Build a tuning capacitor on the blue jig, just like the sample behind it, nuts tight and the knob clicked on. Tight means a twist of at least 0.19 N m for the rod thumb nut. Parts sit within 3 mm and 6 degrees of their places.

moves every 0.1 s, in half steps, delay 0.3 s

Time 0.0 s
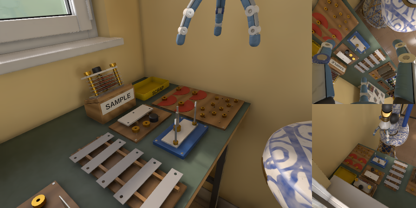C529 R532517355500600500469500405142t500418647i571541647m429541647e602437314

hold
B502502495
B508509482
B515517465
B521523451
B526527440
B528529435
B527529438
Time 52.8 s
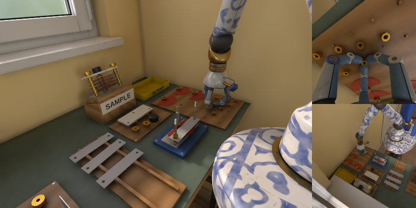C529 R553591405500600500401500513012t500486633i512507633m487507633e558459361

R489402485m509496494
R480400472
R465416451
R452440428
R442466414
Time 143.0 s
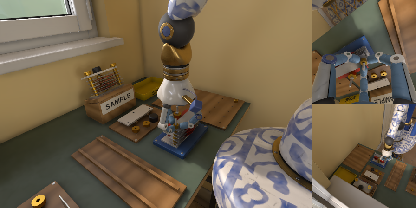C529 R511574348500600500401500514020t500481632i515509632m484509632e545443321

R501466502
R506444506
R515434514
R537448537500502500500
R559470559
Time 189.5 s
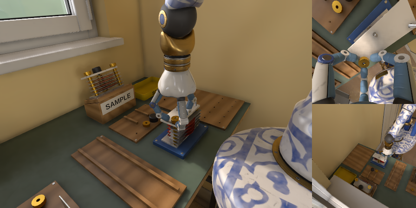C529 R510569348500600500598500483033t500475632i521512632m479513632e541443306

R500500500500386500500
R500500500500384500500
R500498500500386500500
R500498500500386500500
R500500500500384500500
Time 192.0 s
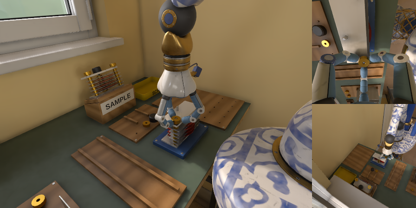C529 R510569348500600500540500408026t500480633i519511632m481511632e552441321

Rt500504496i492495495m508496495
R500500500500508500500t500510493i486492490m513493490
R500500500500532500500i486492490m513492490
R498498501500562500500t500509495
R500498500500586500500
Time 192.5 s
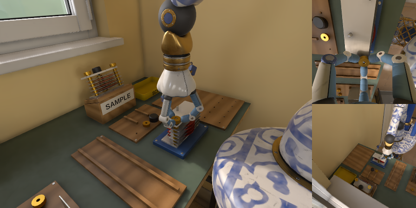C529 R510569348500600500543500410020t500481631i516509632m485509632e552441321

R500498500500602500500t500510494i485491489m514491489
R500498500500608500500t500512493i483491488m516491488
R500498500500608500500t500513492i482490486m517490486
R500498500500608500500
R502498499500606500500
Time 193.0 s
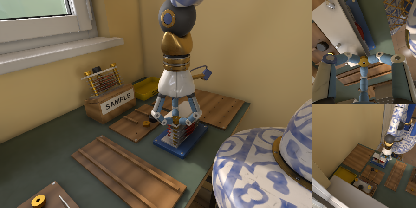C529 R510569348500600500474500404020t500481631i516509632m485509632e551441320

R502498499500606500500
R501498497500608500500
R499498498498608501500
R500498500498610501500
R500498500500606500500
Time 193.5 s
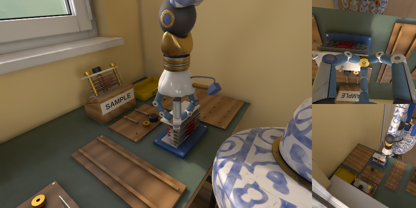C529 R511569348500600500404500472020t500482632i516509632m485509632e550441318

R499498498500606500500
R499498498500608500500
R499498498500608500500
R499498498500608500500
R499498498500608500500
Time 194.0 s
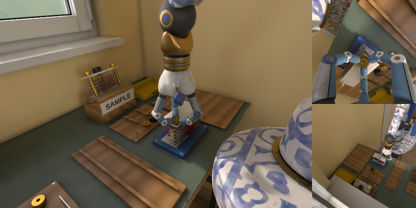C529 R511569348500600500427500568020t500482632i516509632m485509632e548441316

R499498498500608500500e490502483
R497498499500608500500
R497498499502608499500
R498498501502600499500
R498498501501572502500
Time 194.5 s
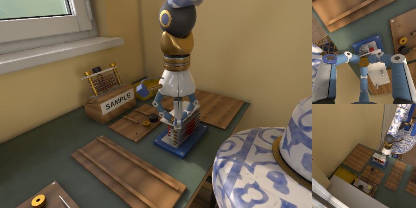C529 R511569347500600499521501598020t500482632i516510632m485509632e545442313

R498498501501548502500
R498498501500538500500
R498498501500534500500
R498500501500532500500
R498498501500530500500
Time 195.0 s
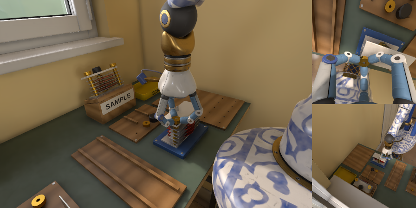C529 R510569347500600500582500557020t500482632i516510632m485509632e544442310

R498498501500530500500
R498498501500530500500
R498498501500528500500
R498498501500526500500
R498498501500526500500
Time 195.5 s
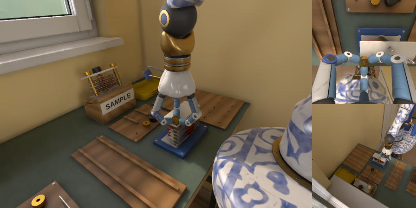C529 R510569347500600500594501533020t500482632i516510632m485509632e543442309

R498498501500526500500
R498498501500524500500
R498498501500524500500
R498498501500522500500
R498498501500522500500
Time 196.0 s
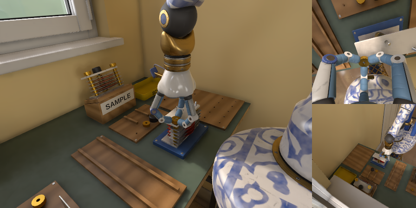C529 R510569347499600500600501508020t500482632i516510632m485509632e542443308

R499498503500522500500
R499498503500520500500i480491485m516488486
R499498503500518500500
R499498503500518500500
R499498503500518500500
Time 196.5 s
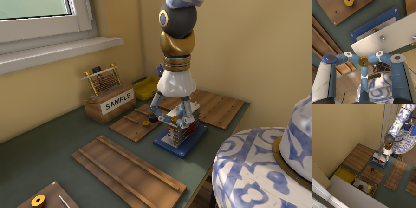C529 R510569347500600500599500485020t500482632i517508632m486511632e541443307

R498498501500518500500i479494485m515485486
R500498500500516500500
R500498500500514500500
R500498500500510500500
Ri477496485m513483486
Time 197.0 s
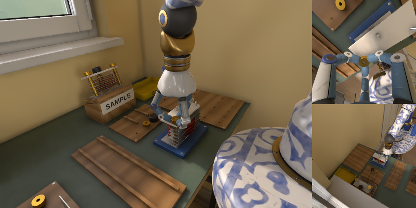C529 R510569347500600500596500471020t500482632i518506632m487512632e541443306

hold
hold
Ri477498484m513481485
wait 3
Rt500509494i482498490m510486490
Rt500503499i494500498m503495498
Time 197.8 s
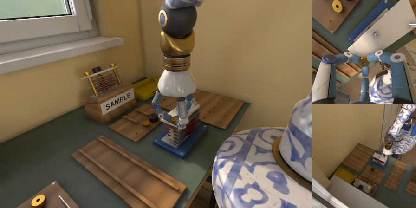C529 R510569347500600500594500466022t500481632i519506632m487513632e541443305

Rt500499500i501500500m499500500
R500498500t500498500i501501500m499501500
Rt500498500i502501500m498501500
Rt500498500i502502500m498501500
Rt500495500i504504500m494502500
Ri503505500m494501500
Ri501504500m495499500
Ri500503500m497499500
R500496500m498499500
R501482502500498500500
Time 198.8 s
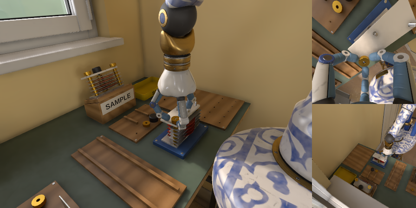C529 R510569347500600500594500465034t500475632i523511632m480514632e541443305

R499470503500492500500
R495460507500474500500
R489462513500452500500
R482476522500426500500
R478492526502406499500
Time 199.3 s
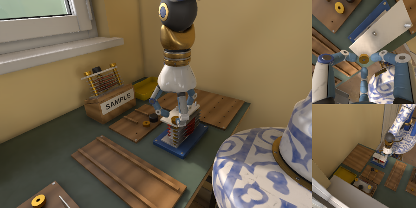C529 R509563348499600500597501474035t500474632i523513632m478513632e547441306

R475498528502396499500
R472498527500394500500
R473498529500394500500
R473500529500394500500
R475500528500392500500
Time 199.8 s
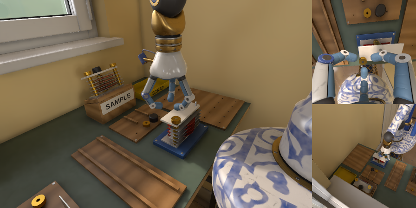C529 R504560354500600500582500557035t500474632i523513632m478513632e544442310

R475500528499396503500
R476500527499396503500
R475500528501394502500
R476498530500394500500
R476502530500396500500e482512524
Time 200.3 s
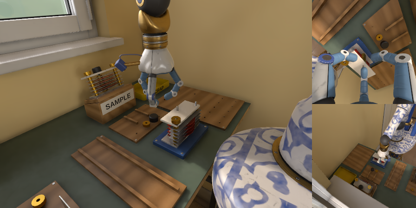C529 R498560362500600500506500600035t500474632i523513632m478513632e539445317

R476512530501394502500
R476528527501398502500
R480558525500410500500
R482580522500426500500
R489582513501454502500
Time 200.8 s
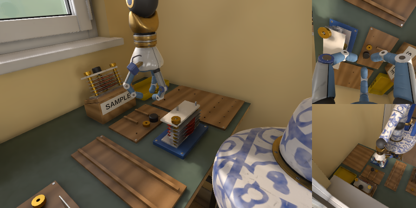C529 R491563371500600500414500551035t500474632i523513632m478513632e534449325

R494572506501478502500
R497552499501492502500
R501530497
R502512496
hold
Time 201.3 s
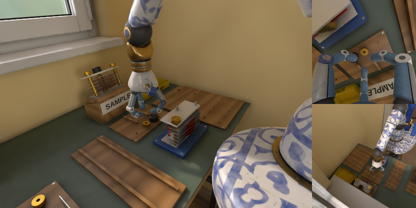C529 R488581375500600499401500514035t500474632i523513632m478513632e525458336

hold
R499514498
R499530498
R499532498
R500524500t500503500i498499500m502498500
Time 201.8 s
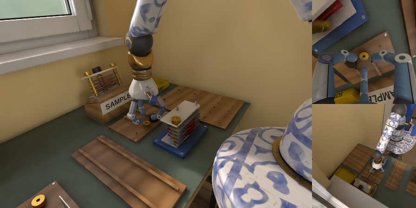C529 R488585374500600500401500514035t500474632i523513632m478513632e524459337

R502516499t500505500i496498500m504497500
R500508500i496498500
R500502500t500503500i496498500m504498500
Rt500503500i496498500m504498500
Ri496498500m504498500
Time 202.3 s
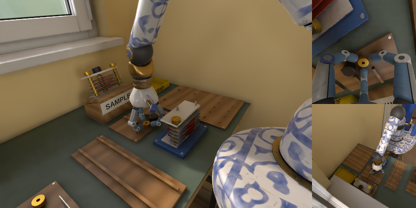C529 R488591374500600500401500514028t500479632i520511632m481511632e521463339

Rt500498500i496498500m499500500
Rt500500499i498499498m502499498
R500498500t500504498i494497496m507496496
R503486501t500506497i493496495m509495495
R503466501
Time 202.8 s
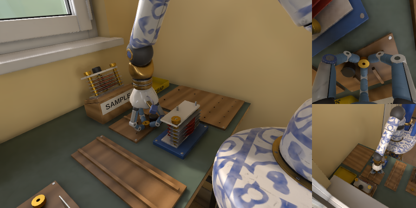C529 R488591374499600500401500514023t500479632i516509632m483510632e521463339

R503434501500498500500
R505408501500492500500
R518394499500478500500
R531398498499458498500t500506497i492496495m508496495
R551424496499434498500i491495494m509495494
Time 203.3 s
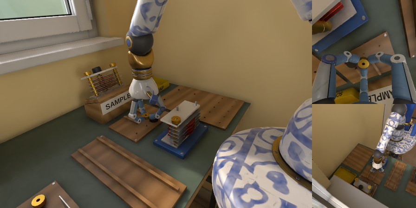C529 R488577374499600500401499511021t500480632i516509632m484509632e528455334

R568452494501412497500t500507496i490495494m510495494
R577476493501400497500
R577492493499398498500
R577498493499396498500
R575498494499398498500
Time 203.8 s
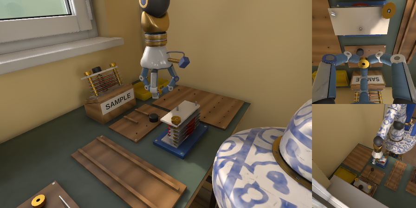C529 R505560373499600501420500439020t500481632i515509632m485509632e547444328

R570498494499404498500
R564502496500412500500
R549512497502430499500
R537522497501448497500
R521524500499472498500
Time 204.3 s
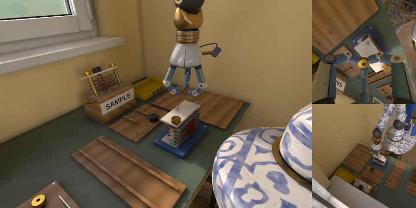C529 R523560371499600500497500400020t500481632i515509632m485509632e559440324

R509522500500488500500
R502512499t500505497i492495495m508495495
Rt500504498i494496497m506496497
hold
hold
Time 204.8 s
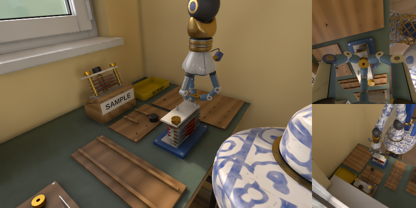C529 R527565371499600500516500401020t500481632i515509632m485509632e559441327

R502502499
R502506499
R502512499
R500514500
R500516500
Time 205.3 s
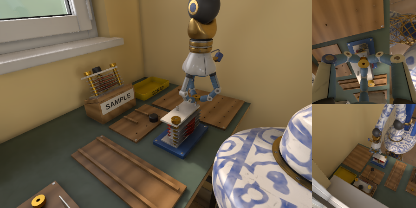C529 R527566370500600500516500401021t500481632i516509632m484509632e559441327

R500514500e487504505
R500508500
Rt500505497i493496496m507496496
Rt500506497i491496495m508495495
Rt500507496i491495494m509495494
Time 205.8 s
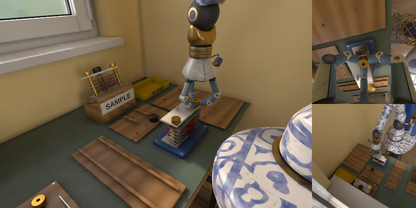C529 R527569370500600500516500401020t500480632i515509632m484509632e556442329

R502502499500506500500
R500502500500532500500i491495495
R500502500500562500500
R500502500500592500500
R502500499500610500500
R503500501498616501500
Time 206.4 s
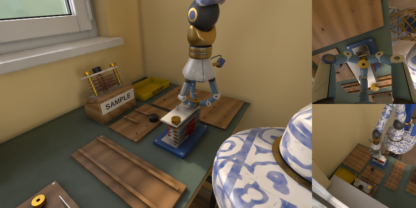C529 R527569371500600500492500400020t500481631i515509631m485509631e556442328

R503502501498620501500
R502502499500618500500
R502502499499618498500
R503502501500618500500
R503502501500618500500
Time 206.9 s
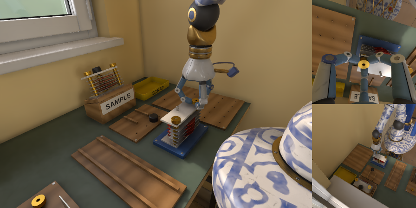C529 R528569371500600500405500470020t500481631i515509631m484510631e553442327

R502500499498618501500
R502500499498620501500
R502500499500618500500
R502500499500618500500e479504487
R502500499500618500500
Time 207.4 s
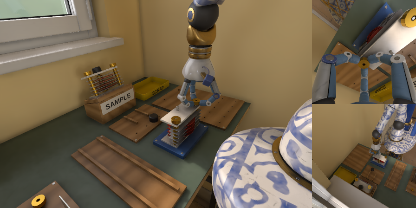C529 R528569370500600500423500564020t500482631i515509632m485510631e550442325

R500500500500618500500
R502500499500618500500
R502500499500616500500
R502500499500616500500
R502500499500618500500
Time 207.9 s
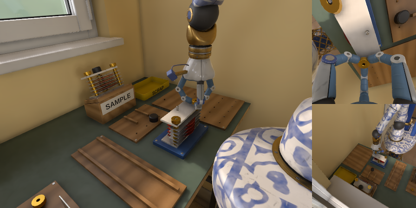C529 R528569370500600500524500597020t500481631i516509632m485510631e545443322

R499502498500618500500
R499502498500616500500e464512477
R499500498500616500500
R499500498500616500500
R500502500500616500500t500506497i490495494m508493495
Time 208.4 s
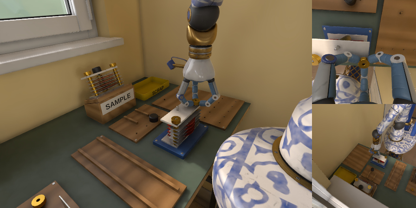C529 R527569370500600500599500511020t500481631i516509632m485510631e537445317

R500502500500612500500t500505498i492496496m506495497
R500502500500584500500t500502499i497499499m502498499
R500502500500552500500t500499500i501500500m500501500
R500502500500526500500m499501500
Rt500498500i501501500
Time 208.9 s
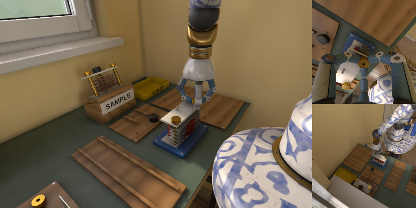C529 R527569370500600500571500429020t500481631i516509632m484509632e527450311

Rt500498500i502501500m498501500
Rt500496500i503502500m497502500
Ri503502500
Ri503502500m497501500
R500498500500482500500
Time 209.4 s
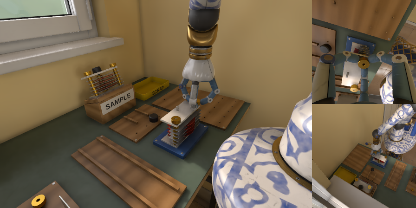C529 R527570370500600500562500421027t500477631i519510632m482511632e526451311

R500500500500452500500t500500501
R500500500500422500500m499500500
R500500500500398500500t500500501m499500501
R500498500500388500500
R501498502500384500500
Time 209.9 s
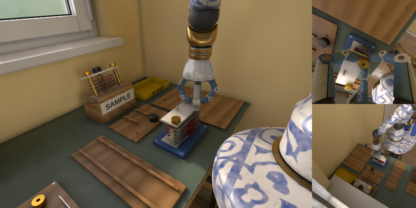C529 R527570370500600500585500447032t500475632i521512632m479512632e530449313

R501500502500384500500
R500500500500384500500
R500498500500384500500
R500498500500384500500
R500500500500384500500
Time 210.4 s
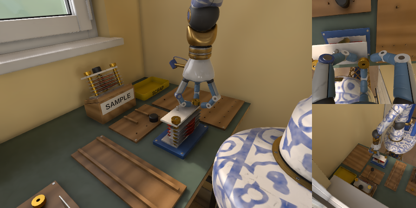C529 R527570370500600500586500551033t500475633i521512632m479512633e540445319

R500500500500386500500
R500500500500384500500
R500500500500382500500
R500500500500384500500
R502500499500384500500
